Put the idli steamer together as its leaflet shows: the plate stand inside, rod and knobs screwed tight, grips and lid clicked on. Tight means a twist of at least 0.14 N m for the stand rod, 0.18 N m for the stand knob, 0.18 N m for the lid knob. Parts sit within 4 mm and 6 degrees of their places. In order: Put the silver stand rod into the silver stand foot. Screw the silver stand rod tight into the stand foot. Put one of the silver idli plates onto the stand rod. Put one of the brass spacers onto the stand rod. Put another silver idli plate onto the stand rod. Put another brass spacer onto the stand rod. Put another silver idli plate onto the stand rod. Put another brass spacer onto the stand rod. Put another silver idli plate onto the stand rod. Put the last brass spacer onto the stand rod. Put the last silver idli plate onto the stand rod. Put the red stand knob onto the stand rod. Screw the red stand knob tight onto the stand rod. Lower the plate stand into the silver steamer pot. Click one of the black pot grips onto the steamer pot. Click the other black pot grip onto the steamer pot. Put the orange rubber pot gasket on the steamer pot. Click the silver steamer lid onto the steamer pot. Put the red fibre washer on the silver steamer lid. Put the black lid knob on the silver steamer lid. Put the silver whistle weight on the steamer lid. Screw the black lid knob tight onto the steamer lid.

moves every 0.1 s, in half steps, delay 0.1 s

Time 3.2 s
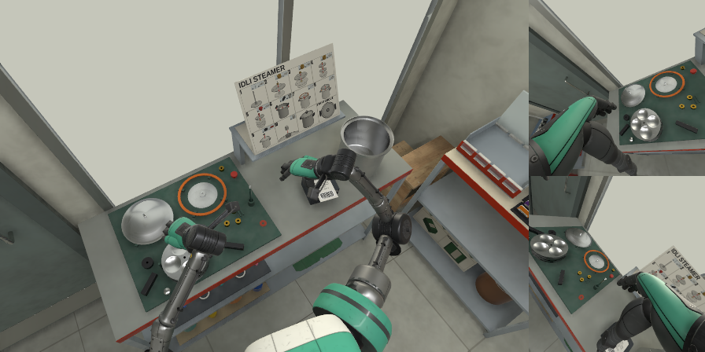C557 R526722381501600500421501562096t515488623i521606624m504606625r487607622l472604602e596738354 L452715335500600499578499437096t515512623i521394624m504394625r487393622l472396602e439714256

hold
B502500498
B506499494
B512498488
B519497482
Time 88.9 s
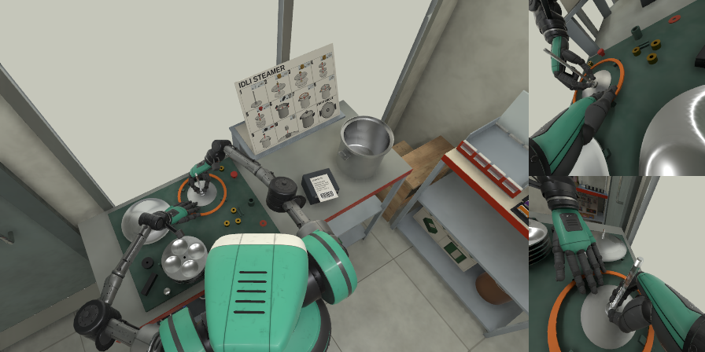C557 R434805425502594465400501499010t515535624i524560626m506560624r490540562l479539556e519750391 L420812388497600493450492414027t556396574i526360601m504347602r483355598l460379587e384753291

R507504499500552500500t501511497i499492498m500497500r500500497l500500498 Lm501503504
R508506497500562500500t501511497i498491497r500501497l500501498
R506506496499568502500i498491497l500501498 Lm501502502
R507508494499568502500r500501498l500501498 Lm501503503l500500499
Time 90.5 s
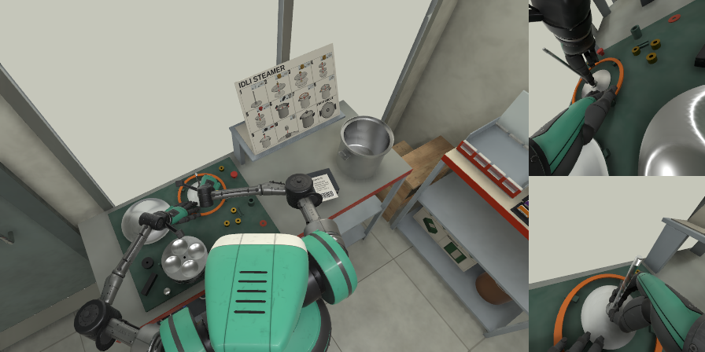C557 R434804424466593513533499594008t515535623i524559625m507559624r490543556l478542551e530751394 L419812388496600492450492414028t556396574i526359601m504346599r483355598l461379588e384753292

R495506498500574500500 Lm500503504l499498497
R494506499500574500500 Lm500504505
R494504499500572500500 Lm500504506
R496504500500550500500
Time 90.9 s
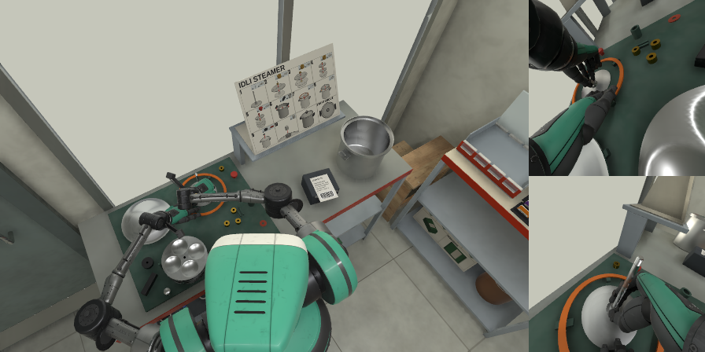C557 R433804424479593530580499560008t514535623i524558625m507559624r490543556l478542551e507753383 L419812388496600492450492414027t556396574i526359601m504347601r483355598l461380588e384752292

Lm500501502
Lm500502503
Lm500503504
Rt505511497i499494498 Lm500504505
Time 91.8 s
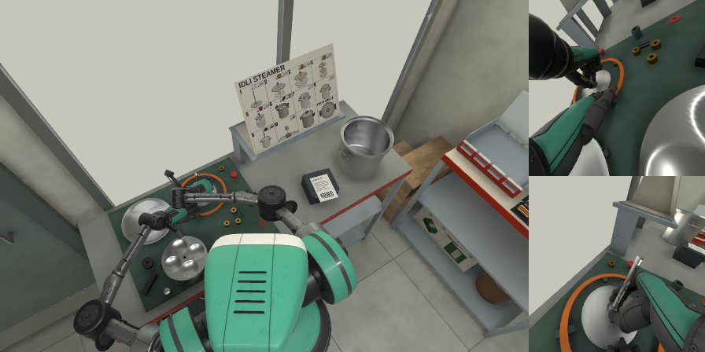C557 R433804424475593526569498572011t514533624i524560625m506559623r490543556l478542551e512753387 L419812388497600493450492414027t556396574i526359601m504347602r483355598l461380588e384753292

R508504506499394502500t500496500i500505500m500507501e627488554
R506504505500392500500t501493500i500507500m500510502r500500503l500499501e622480540
R505504504498392499500t501493500m500510502r500499504l501498505e609480526 Lm500502503
R501500503498392499500t501497500m500503501r500498507l500498504
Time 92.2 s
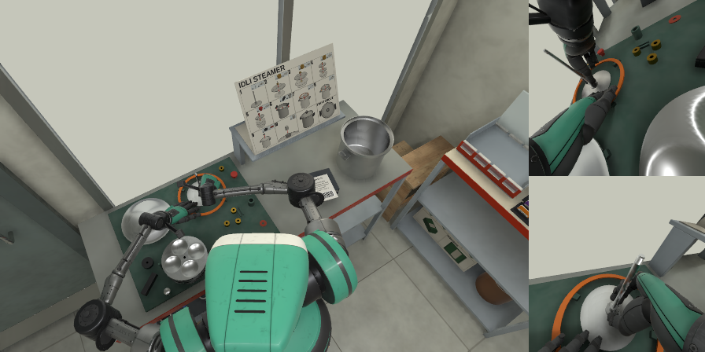C557 R434805425465594501500499600026t515526624i524567625m506569625r490543559l478541552e537750395 L419812388497600493450492414027t556396574i526359601m504347602r483355598l461380588e384752291

R500498504500394500500m500499501r500499504l501498504e566474510
R500496504499406502500t500501501r500500503l501499505 Lm500502502
R499496506499422502500r500500502e513476506 Lm500503503
R498498505499432502500r500500502 Lm501502502
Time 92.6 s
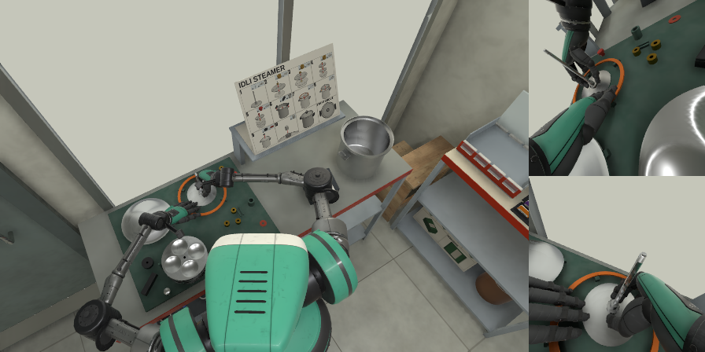C557 R434806424474594478437500577027t515526625i524568625m506568626r490541564l479539559e545745397 L419812388497600493450492414027t556396574i526359601m504347602r483355598l461380588e384752291

R496498505499434502500
R496498505498434499500r500499501
R498498505500432500500 Lm500502502
R497498503499436502500r500499501
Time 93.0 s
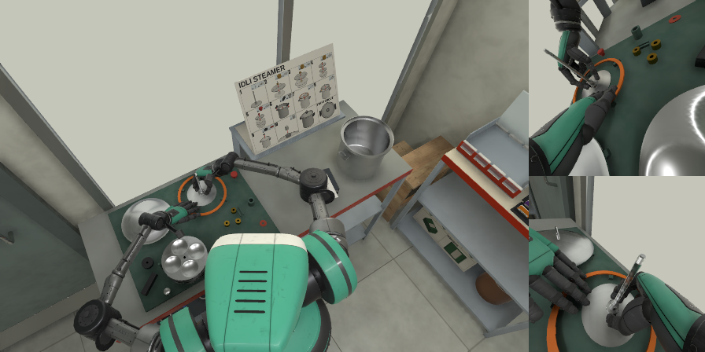C557 R434805425486594468410502544026t515526625i524568625m506568626r490541565l479539559e541747396 L419812388497600493450492414028t556396574i526359600m505347602r483355598l461380588e384753291

R497498501499452502500
R498498499500468500500
R498498499501476498500
R497498501500476500500
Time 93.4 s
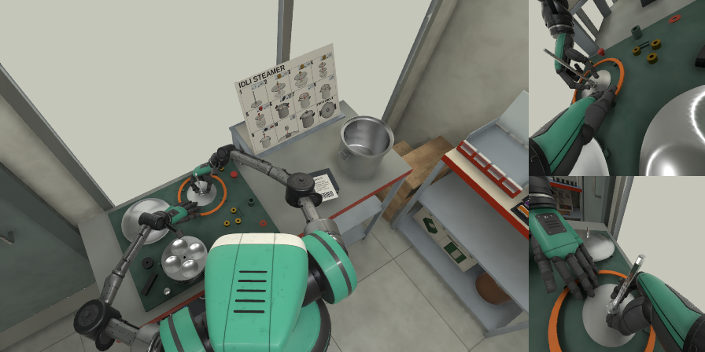C557 R434805425496594465401501514026t515526625i524568625m506568626r490540566l479539560e530750394 L419812388497600493450492414028t556396574i526359600m505347602r483355598l461380588e384753291

R498500504500476500500
R498500504500476500500
R497498501501478498500
R497498503501480498500
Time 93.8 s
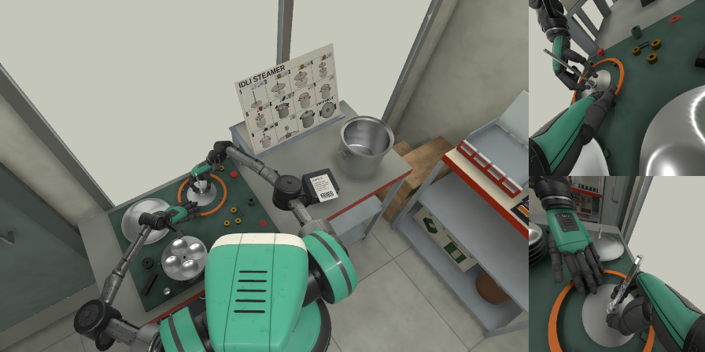C557 R434805425503593464400501496026t515526625i524568625m506568626r490540566l479539560e519749391 L419812388496600493450492414028t556396574i526359600m505347602r483355598l461380588e384753291

R500498500500484500500e412474457
R500498496
Re486496492
hold
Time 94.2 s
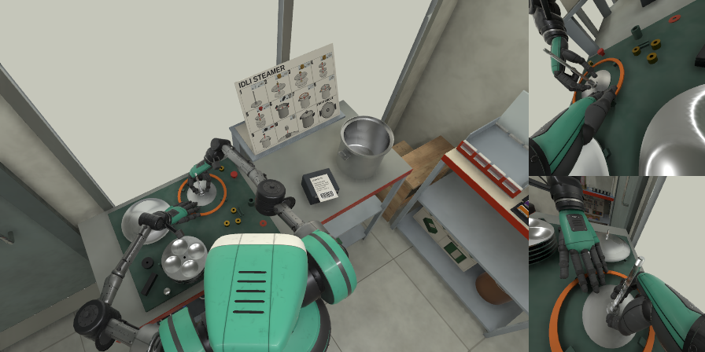C557 R434805425506593464401501487026t515526625i524568625m506568626r490540566l479539560e504745384 L419812388497600493450492414028t556396574i526359600m505346602r483355598l461380588e384753292

hold
hold
R500500500502498501500t500506500i500496500m500495500
Ri500495500
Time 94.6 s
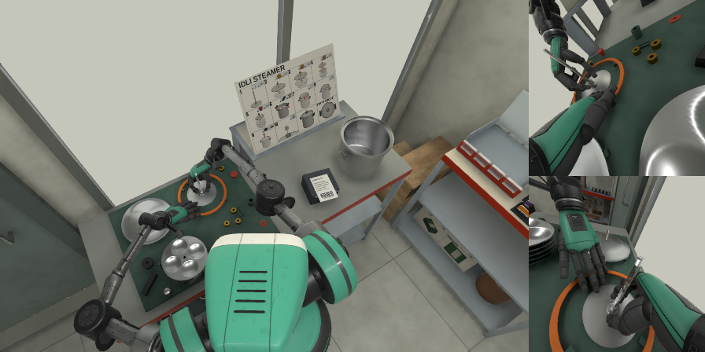C557 R434805425506593465401501487026t515526625i524567625m506568626r490540566l479539560e504745384 L419812388497600493450492414028t556396574i526359600m505347602r483355598l461380588e384753292

R502500501t500506500i500495500m500494500e516504509 Lm499503503
Rt500504499i500495500m500499499e527508517
R502502501500502500500t500503499i500499500m500497499
R502502501500504500500t501506498i499498499m500495498r500500498l500501498
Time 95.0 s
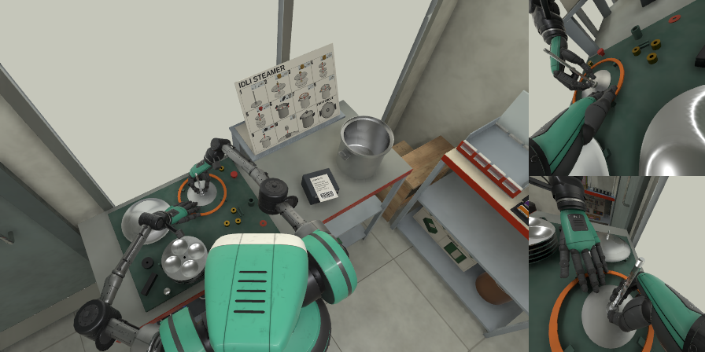C557 R434805425506594465401501486014t515534624i524561626m507565626r490540566l479539560e508746386 L419812388497600493450492414028t556396574i526359600m504347601r483355598l461380588e384753292

R502502501500510500500r500500497l500500498 Lm500503504
R504504502500520500500r500500497l500500497
R506504501498536499500t500505498r500500497l500500498
R508504502498548499500t500506498i500498499m499495498l501501498
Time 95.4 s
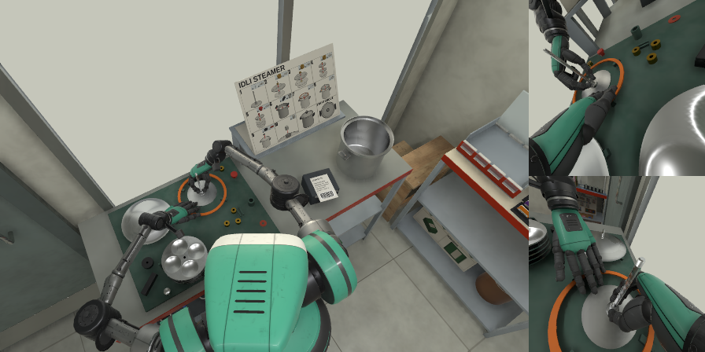C557 R434805425501594465400501501013t515535624i523561625m507565626r490540562l479539556e522748392 L419812388497600493450492414028t556396574i526359600m504347602r483355598l461380588e384753292

R508504502500558500500t501507498m499494498r500501497l501501498
R507504499500566500500t502508498i500497499m499493497l501501498
R508504497499568502500t502509497m499492497r500501497l500500498
R507504494499566502500t502510497i499495499l500500498
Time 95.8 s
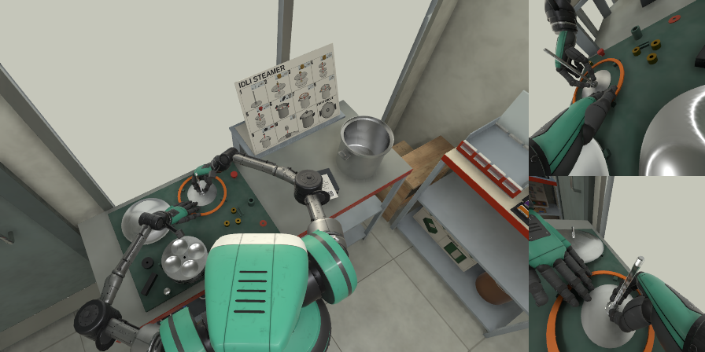C557 R434805425487594468408501539012t514536623i524561625m507565626r490541560l479540554e537748396 L419812388497600493450492414028t556396574i526359600m504346602r483355598l461380588e384753292

R506506492500564500500r500501498l500501498
R504508491498564499500i498494498m500493498r500501498e523492502
R503508493498564499500i498493497m500496499l500501499e510510498
R503510493498568499500e495514498
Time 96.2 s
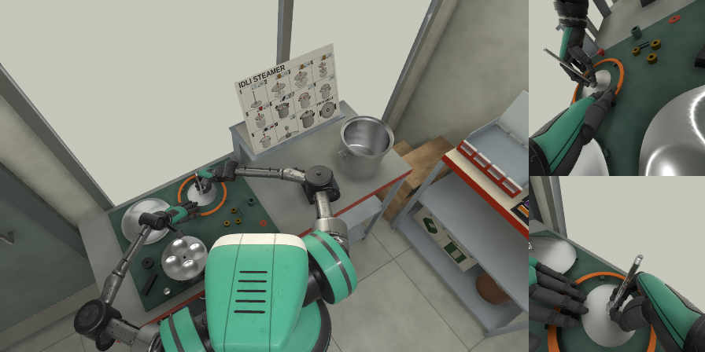C557 R435805424472594480440499580008t514538623i524562625m506561624r490542557l479541552e546744397 L419812388497600493450492414028t556396574i526359600m504347602r483355598l461380588e384753292

R502510495498570499500
R500508496498572499500t503509497i499492498m500498501r499501499l500500499
R499508497499558497500
R501508498501532498500
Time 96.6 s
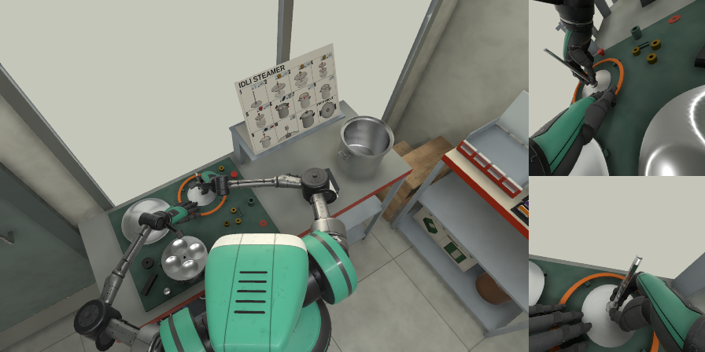C557 R434804424465593494480499598008t514537623i524561625m506560624r490543556l478541551e543746396 L419812388496600493450492414028t556396574i526359600m504347602r483355598l461380588e384753292

hold
hold
R499508497498532499500
R498504495500566500500e439510490
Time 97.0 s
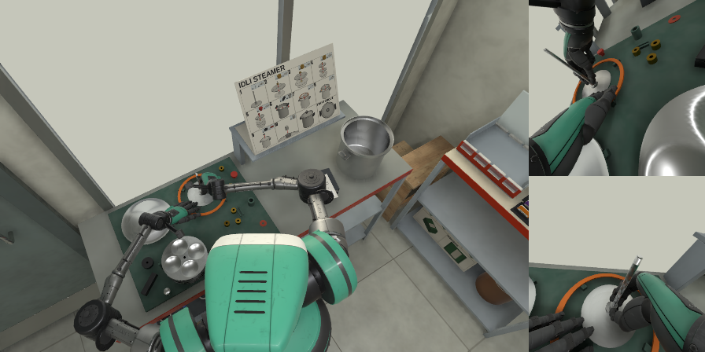C557 R434804424464593500497498600008t514537623i524561625m506560624r490543556l478541551e538748396 L420812388496600493450492414028t556396574i526359600m504347602r483355598l461380588e384753292

R496504494500580500500
R495504496500580500500
R495506496500580500500t504512496i498491497e406514466
R495506496500580500500 Lm500504503
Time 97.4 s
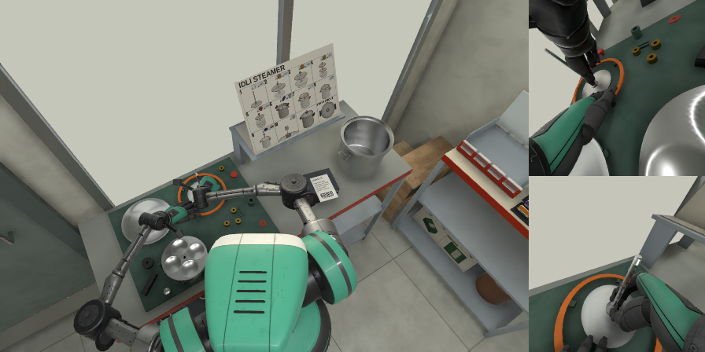C557 R434804424468593518545498589008t514537623i524561625m506560624r490543556l478541551e526750393 L419812388497600493450492414028t556396574i526359600m504346602r483355598l461380588e384753292

R495504498498580499500
R495504498498576499500
R498504499500548500500 Lm500505504
R500506500500518500500 Lm500504504
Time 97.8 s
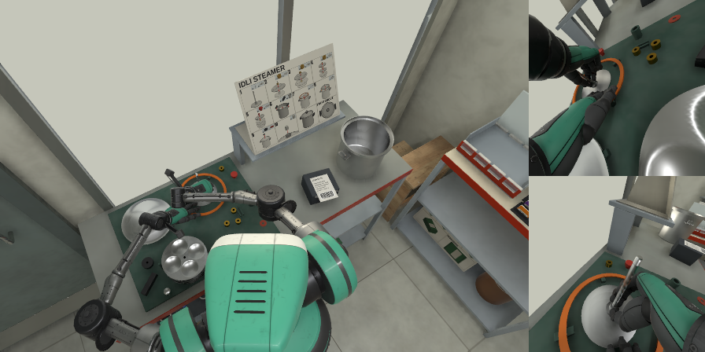C557 R433804424482593531585499553008t513537623i523561625m506560624r490543556l478541551e505752383 L419812388496600493450492414027t556396574i526359600m504347601r483355598l461379588e384753292

hold
hold
R502504501t504509498i499493498m500500501 Lm501503503
R502504501500494500500t501503499i500498499m500500501
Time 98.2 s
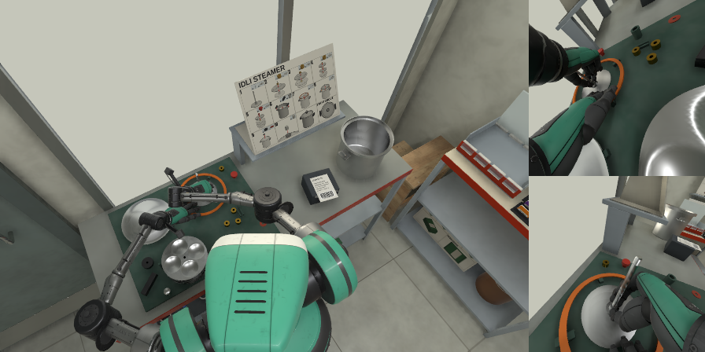C557 R433804424483593532586499551008t513537623i524561625m506560624r490543556l478541551e503752381 L419812388496600493450492414027t556396574i526359600m504348602r483355598l461379588e384753292

R503504503500462500500t500499500i500501500m500501500e550498536 Lm500502503
R506504507500426500500i500501500m500502500 Lm500503505
R509502509498404499500t500498500i500502500m500503500 Lm500503504
R507502508500394500500t500498500i500502500m500505501e625484553 Lm500504505
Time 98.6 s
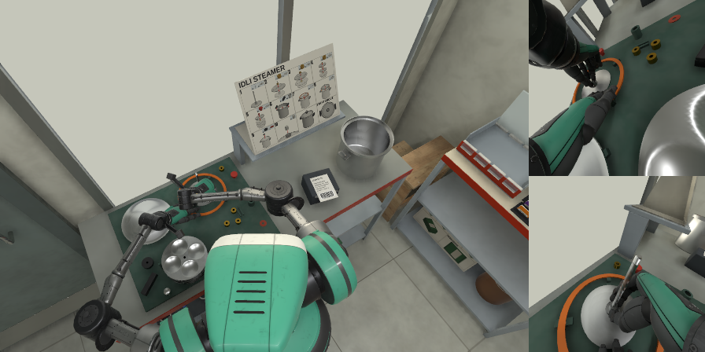C557 R434804424473593524563498578011t513535624i524562625m506559623r490543556l478541551e513751387 L419812388497600493450492414028t556396574i526359600m504347602r483355598l461379588e384753292

R506502507500392500500t500494500i500505500m500508501r500499501l500499501e623480539 Lm500502503
R505500504500390500500t501493500m500507501r500500503l501498503e612478525
R503500503498390499500r500499504l501498505
R500500504498392499500m500501501r500498507e566470510 Lm500501502
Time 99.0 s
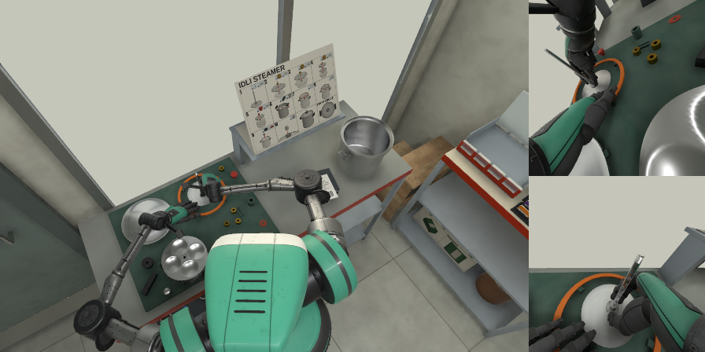C557 R434805424465594498489498599024t514528624i524567625m506567625r490542558l478540553e537748396 L419812388497600493450492414028t556396574i526359600m504347603r483355598l461379588e384752291

R499498506499406502500
R498496505499422502500r500499505l500500502e514476504
R498498505499432502500t501499501r500500502 Lm501502502
R496498505499436502500r500500502l500500502 Lm501502503
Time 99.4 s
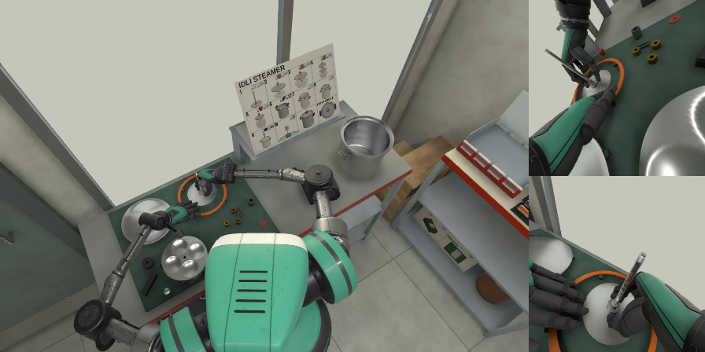C557 R435805424477594475427500569027t514526624i524567625m506569626r490540565l478539557e545742397 L419812388497600493450493414027t556396574i526359600m504347603r483355598l461379588e384752291

R498500505500436500500 Lm500501501
R497498503500436500500m500498500l501500502
R495498502500438500500e442536487 Lm500501500
R497500501500448500500 Lm500501500
